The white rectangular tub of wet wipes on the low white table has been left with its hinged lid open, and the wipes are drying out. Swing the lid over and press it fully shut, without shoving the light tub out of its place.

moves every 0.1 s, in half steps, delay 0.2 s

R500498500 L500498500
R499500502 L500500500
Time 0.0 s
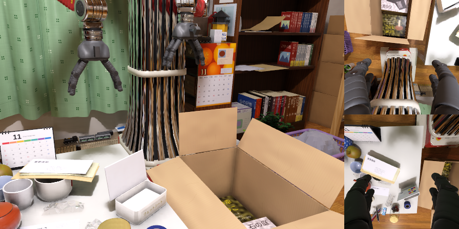C519 R442550468498600500591502541126t518426647i518574647m482574647r482426647e390458522 L513535521500600499410500457126t518574647i518426647m482426647r482574647e533480603

R499510502e499512497 L499510502e500514500
R499526502e496526496 L499526502e500530500
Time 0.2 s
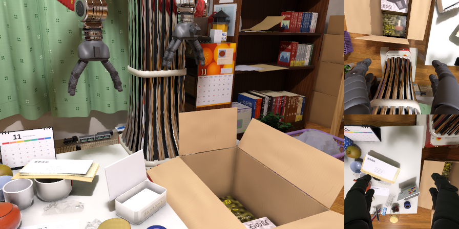C519 R442550468498600500591502541126t518426647i518574647m482574647r482426647e390458522 L513536521500600499410500457126t518574647i518426647m482426647r482574647e533480603

R499540502e496538494 L499540502e500544500
R500546500e500542496 L500548500e500544500
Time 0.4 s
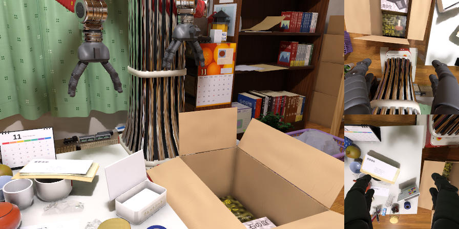C519 R441553468498600500591502541126t518426647i518574647m482574647r482426647e390461522 L513539521500600499410500457126t518574647i518426647m482426647r482574647e533483604

R500550500e504544496 L500550500e500544500
R500546500e502542496 L499544502e500544500
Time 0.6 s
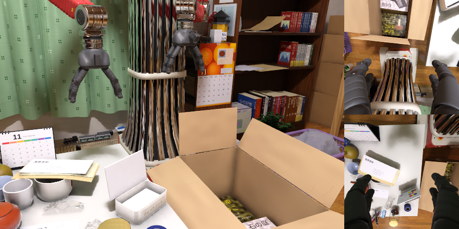C519 R441559468498600500591502540126t518426647i518574647m482574647r482426647e390465522 L513544521500600499410500457126t518574647i518426647m482426647r482574647e533488604

R499540502e497540496 L499538502e500544500
R499538502e497540496 L499538502e500544500
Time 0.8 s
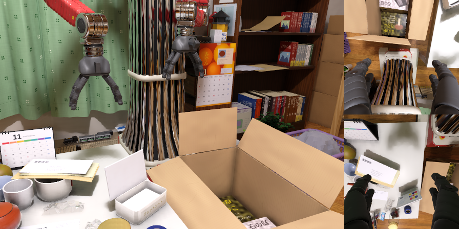C519 R442564468498600500591502541126t518426647i518574647m482574647r482426647e391470521 L513549521500600499410500457126t518574647i518426647m482426647r482574647e533492604

R499538502e497540496 L500540500e500544500
R500538500e497540496 L500538500e501544498
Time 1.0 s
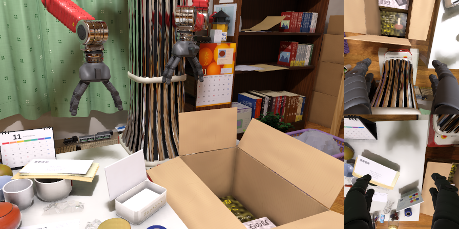C519 R441568468498600500591502541126t518426647i518574647m482574647r482426647e390474521 L513554521500600499410500457126t518574647i518426647m482426647r482574647e533497604

R500540500e500542496 L500540500e500544500
R500538500e500540496 L499540502e500544500
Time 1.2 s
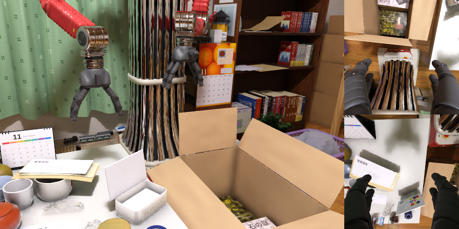C519 R441572468498600500591502541126t518426647i518574647m482574647r482426647e390476521 L513557521500600499410500457126t518574647i518426647m482426647r482574647e533499604

R500538500e498540495 L499540502e500544500
R500536500e496538494 L500536500e501544498
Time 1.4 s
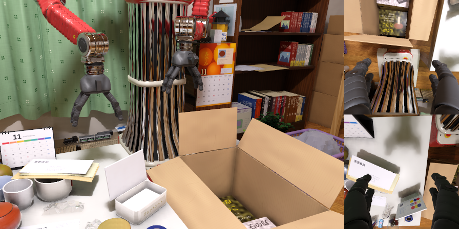C519 R441576468498600500591502541126t518426647i518574647m482574647r482426647e390480520 L513562521500600499410500457126t518574647i518426647m482426647r482574647e533504604

R500534500e495538493 L500532500e501544498
R501522498e492532494 L500522500e501542498
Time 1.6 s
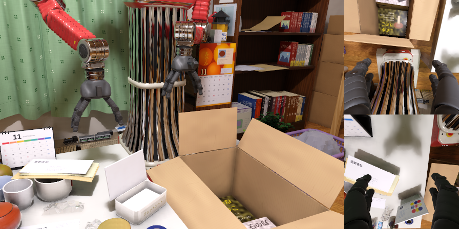C519 R441582468498600500591502541126t518426647i518574647m482574647r482426647e389486520 L513567521500600499410500457126t518574647i518426647m482426647r482574647e533511604

Re494516495 L501508498
hold
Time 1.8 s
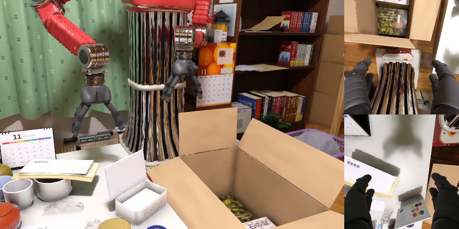C519 R441585468498600500591502541126t518426647i518574647m482574647r482426647e389490519 L513570521500600499410500457126t518574647i518426647m482426647r482574647e533515603

hold
hold
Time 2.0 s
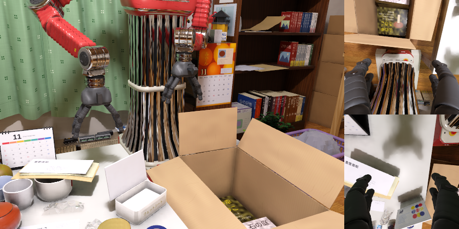C519 R442585468498600499591502541126t518426647i518574647m482574647r482426647e388490518 L513570521500600499410500457126t518574647i518426647m482426647r482574647e533516603

hold
hold
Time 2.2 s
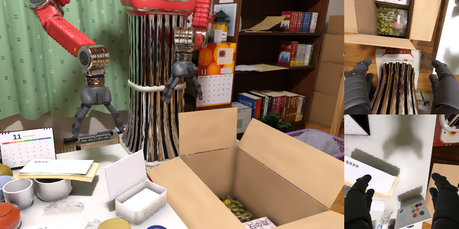C519 R442585468498600500591502541126t518426647i518574647m482574647r482426647e388490519 L513570521500600499410500457126t518574647i518426647m482426647r482574647e533516603

R500496500 L499496502
Re492508498 Le500514500
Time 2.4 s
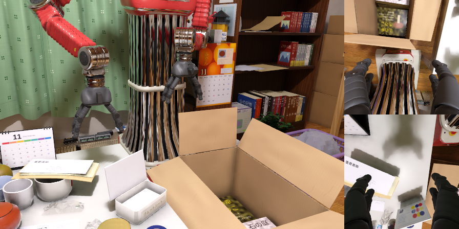C519 R442585468498600500591502541126t518426647i518574647m482574647r482426647e388490519 L513570521500600499410500457126t518574647i518426647m482426647r482574647e533516603

Re487514496 Le498526499
R499498502e484518496 Le499532497
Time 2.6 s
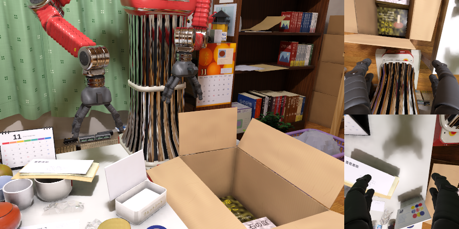C519 R442585468498600500591502541126t518426647i518574647m482574647r482426647e388491518 L513570521500600499410500457126t518574647i518426647m482426647r482574647e533517603

Re487514496 L501496498e499526497
R499498502 L500498500e499516497
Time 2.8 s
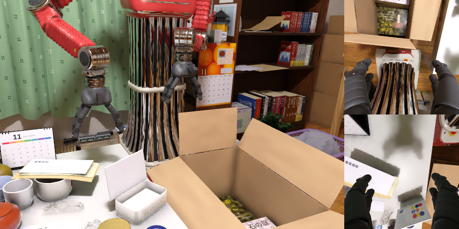C519 R442585468498600500591502541126t518426647i518574647m482574647r482426647e386493518 L513570521500600499410500457126t518574647i518426647m482426647r482574647e533520603

hold
hold
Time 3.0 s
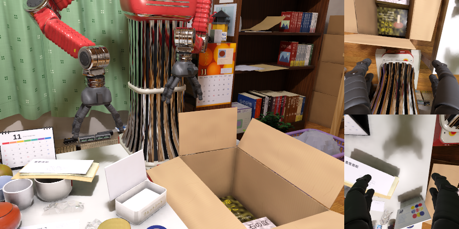C519 R442585468498600500591502541126t518426647i518574647m482574647r482426647e385494518 L513570521500600499410500457126t518574647i518426647m482426647r482574647e533522603

hold
hold
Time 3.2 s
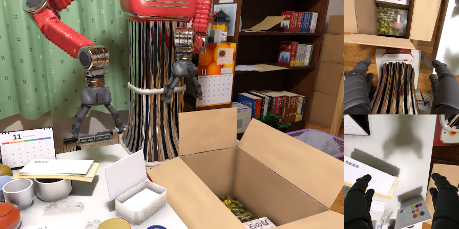C519 R441585468498600500591502541126t518426647i518574647m482574647r482426647e385494518 L513570521500600499410500457126t518574647i518426647m482426647r482574647e533522603

R511488483496494496500t500503500i500497500m500497500r500503500 L507492504
R521480463490488493500t500505500i500495500m500495500r500505500 L513484509498500499500
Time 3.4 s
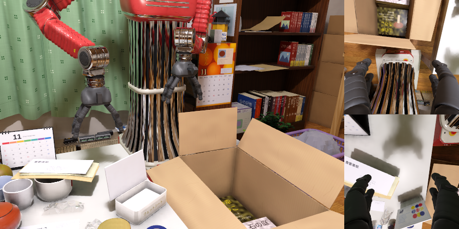C519 R442585468498600500591502541126t518426647i518574647m482574647r482426647e385494518 L513570521500600499410500457126t518574647i518426647m482426647r482574647e533522603

R526476453486482488500 L524472514495500497500
R527478455482478487500t500504500i500496500m500496500r500504500 L531464518493500496500
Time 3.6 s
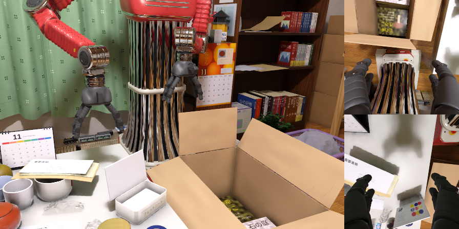C519 R444583464501600497590501544125t518429647i518571647m482571647r482429647e386493517 L515569522500600499410500457126t518574647i518426647m482426647r482574647e533522604

R524478456481476484500t500503500i500496500m500496500r500504500 L538456521493500496500
R525482459481476484500t500503500i500496500m500496500r500504500 L542450523493500496500
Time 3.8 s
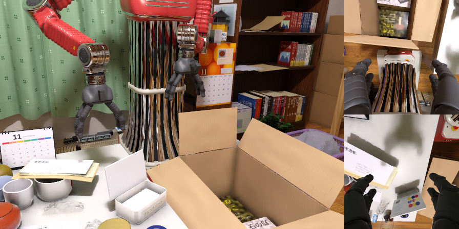C519 R447581459506599491586500551120t518432647i518568647m482568647r482432647e386493516 L518565523501600496410500457126t518574647i518426647m482426647r482574647e535523606

R523486458481478484500t500503500i500496500m500496500r500504500 L546446525493500496500
R524488461482478487500t500503500i500496500m500496500r500504500 L544448524494500495500e531502522
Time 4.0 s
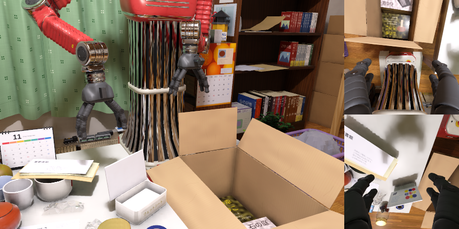C519 R450580455513598485581498559115t518434647i518565647m482565647r482435647e385492515 L522560526503600493410499457126t518574647i518426647m482426647r482574647e537524610

R526488457482478487500t500503500i500496500m500496500r500504500 L540452522494500495500
R528490453481478484500t500503500i500496500m500496500r500504500 L538456519494500495500
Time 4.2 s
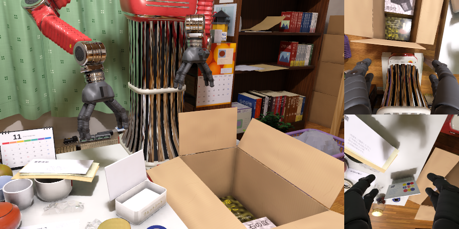C519 R452579450519596480576498565111t518436647i518563647m482563647r482437647e386492515 L527555528504599491410500457126t518574647i518426647m482426647r482574647e540524612

R527494455485480486500t500503500i500496500m500496500r500504500 L528468516
R524496461489486490500t500503500i500496500m500496500r500504500 L517478511498500499500
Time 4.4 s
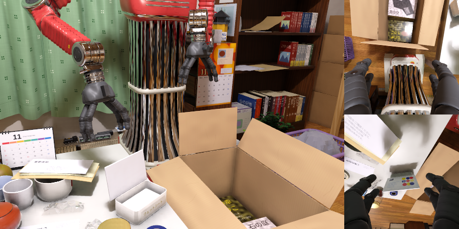C519 R455578445526594476571499571106t518438647i518560647m482560647r482440647e387492514 L531551530506599488410500457126t518574647i518426647m482426647r482574647e543524614

R515496474494492495500t500503500i500496500m500496500r500504500 L509488504498500499500
Rt500503500i500496500m500496500r500504500
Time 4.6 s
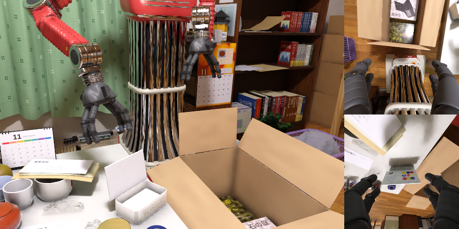C519 R458578441531591474566499575102t518440647i518558647m482558647r482442647e389493512 L533548532506599487410500457126t518574647i518426647m482426647r482574647e544524615

Rt500503500i500496500m500496500r500504500
R499496502t500503500i500496500m500496500r500504500
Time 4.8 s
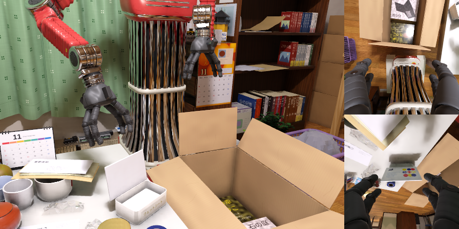C519 R459578440532591474565499576098t518442647i518556647m482556647r482444647e390493512 L533548532506599487410500457126t518574647i518426647m482426647r482574647e544524615

Rt500504500i500496500m500496500r500504500
Rt500504500i500496500m500496500r500504500
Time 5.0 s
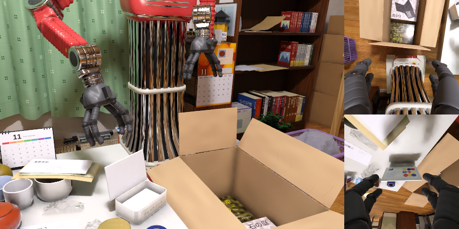C519 R459578440532591473565499576094t518444647i518553647m482553647r482447647e390493512 L533548532507599487410500457126t518574647i518426647m482426647r482574647e544524615

R499494502t500504500i500496500m500496500r500504500 L499496502
Rt500503500i500496500m500496500r500504500 L499494502
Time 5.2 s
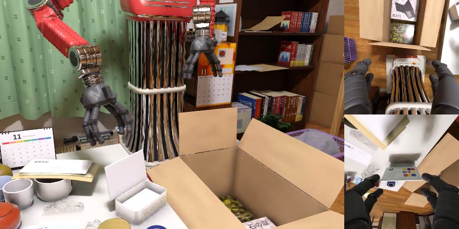C519 R459578440532591473565499576089t518446647i518551647m482551647r482449647e390493512 L533548532507599487410500457126t518574647i518426647m482426647r482574647e544524615

Rt500503500i500496500m500496500r500504500
Rt500504500i500496500m500496500r500504500
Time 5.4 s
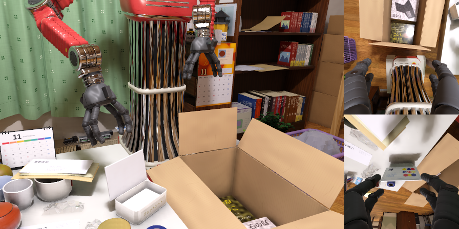C519 R459577440532591473565499576084t518448647i518549647m482549647r482451647e389492512 L533548532507599487410500457126t518574647i518426647m482426647r482574647e544524615

Rt500504500i500496500m500496500r500504500
Rt500504500i500495500m500495500r500505500
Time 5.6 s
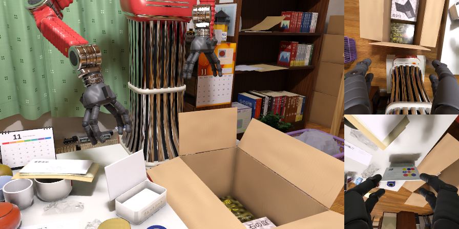C519 R459577440532591473565499576080t518450647i518547647m482547647r482453647e389492512 L533548532507599487410500457126t518574647i518426647m482426647r482574647e544524615

Rt500503500i500495500m500495500r500505500
Rt500503500i500495500m500495500r500505500
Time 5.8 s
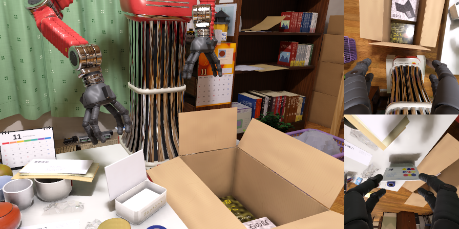C519 R459577440532591473565499576075t518453647i518544647m482544647r482456647e389492512 L533548532507599487410500457126t518574647i518426647m482426647r482574647e544524615

Rt500504500i500495500m500495500r500505500
Rt500504500i500495500m500495500r500505500
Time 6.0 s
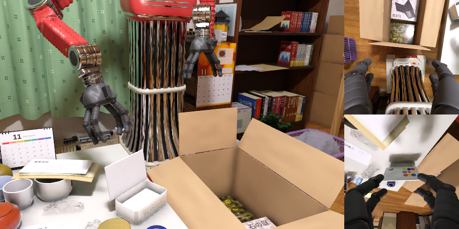C519 R459577440532591473565499576071t518454647i518542647m482542647r482458647e389492512 L533548532507599487410500457126t518574647i518426647m482426647r482574647e544524615

Rt500504500i500495500m500495500r500505500
Rt500505500i500495500m500495500r500505500
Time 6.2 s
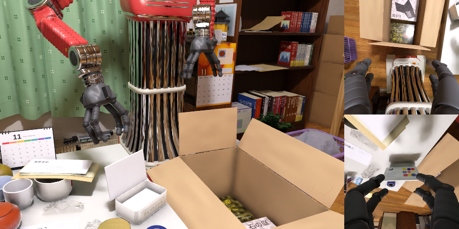C519 R459577440532591473565499576065t518457647i518538647m482538647r482462647e389492512 L533548532507599487410500457126t518574647i518426647m482426647r482574647e544524615

Rt500505500i500495500m500495500r500505500
Rt500505500i500495500m500495500r500505500
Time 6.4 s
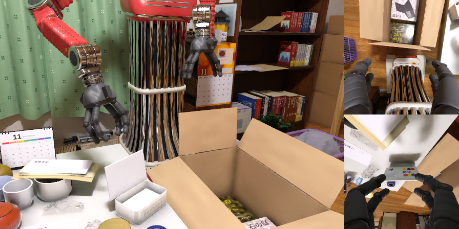C519 R459577440532591473565499576060t518460647i518536647m482536647r482464647e389492512 L533548532507599487410500457126t518574647i518426647m482426647r482574647e544524615

Rt500505500i500495500m500495500r500505500
Rt500505500i500494500m500494500r500506500
